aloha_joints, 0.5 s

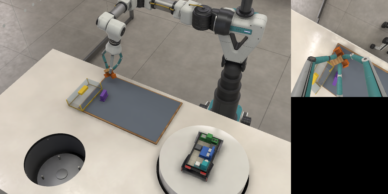R joints 91 103 -78 103 -101 97 97, 349 -621 98, 2 -22 -97, 15 96 -22, 23, tips 0 -17 200, 15 9 199, -16 10 199. Torso joints 297. Base. Camera 1506 116 1374, -61 -28 -75, -39 92 -3
[1.592, 1.799, -1.355, 1.800, -1.755, 1.695, 1.690, 0.13, 0.000, -0.017, 0.200, 0.015, 0.009, 0.199, -0.016, 0.010, 0.199, 0.297, 0.000, 0.000, 0.000]

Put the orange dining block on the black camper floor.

[1.592, 1.769, -1.338, 1.857, -1.746, 1.683, 1.674, 0.05, 0.000, -0.012, 0.198, 0.011, 0.006, 0.198, -0.011, 0.006, 0.197, 0.297, 0.000, 0.000, 0.000]
